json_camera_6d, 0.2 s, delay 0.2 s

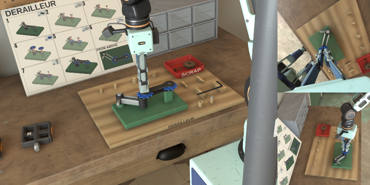R 14 -22 1083, 9 84 54, -14 -52 84, 7. Base. Camera 1555, -9 -84 -53
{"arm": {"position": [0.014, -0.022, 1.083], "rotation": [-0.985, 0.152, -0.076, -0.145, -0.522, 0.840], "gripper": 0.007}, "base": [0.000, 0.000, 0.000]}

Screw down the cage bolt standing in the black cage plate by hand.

{"arm": {"position": [0.016, -0.021, 1.082], "rotation": [-0.688, -0.336, 0.644, 0.721, -0.423, 0.549], "gripper": 0.000}, "base": [0.000, 0.000, 0.000]}
